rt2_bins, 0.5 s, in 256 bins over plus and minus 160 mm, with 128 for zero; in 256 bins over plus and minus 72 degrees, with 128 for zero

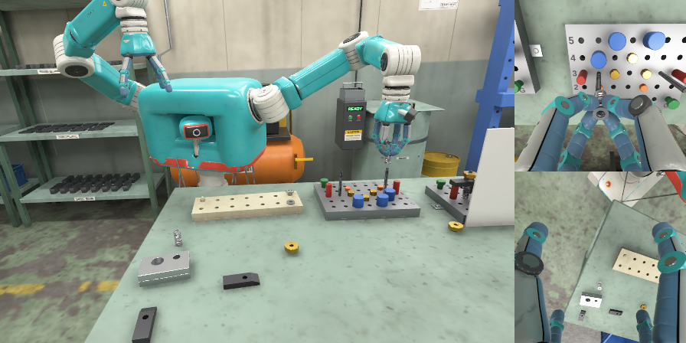R 352 40 322, 0 0 -100, 0 100 0, 126, tips 0 -73 123, 72 0 123, 0 72 123, -72 0 123. L 192 638 149, 0 0 -100, 91 -41 0, 10, tips 0 12 123, 11 0 123, 0 -11 124, -12 0 123. Base. Camera 1003 600 395, -87 -35 -36, -36 93 -4

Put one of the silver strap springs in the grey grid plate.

0 128 128 128 128 128 128 0 128 128 128 128 128 128 128 128 128 128 128 128 127 128 121 128 128 129 255 128 128 128 128 128 128 128 128 128 128 128 128 128 128 128
